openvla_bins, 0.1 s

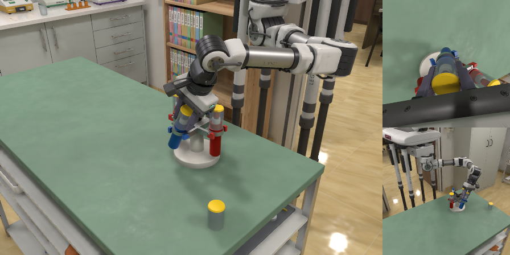R -20 -19 944, -30 65 70, -68 -66 33, 38. Base. Camera 608, 0 -87 -50

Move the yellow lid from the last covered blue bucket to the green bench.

129 126 127 131 126 130 1 128 128 128
